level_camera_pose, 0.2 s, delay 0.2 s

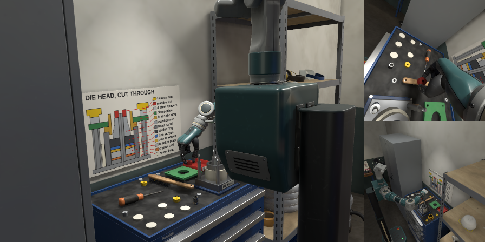R 16 358 1169, 0 100 1, -88 0 -47, 10, tips 15 29 124, 15 64 125, 7 45 64, -10 42 56, -22 41 51. Base. Camera 496, -1 16 99, 100 4 0
R504590542500600501412500453010t500500500i500500500m500500500r500500500l500500500 B500500500

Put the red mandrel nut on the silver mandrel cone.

R526576552500600500448500415000t502520494i503482493m500501499r500502499
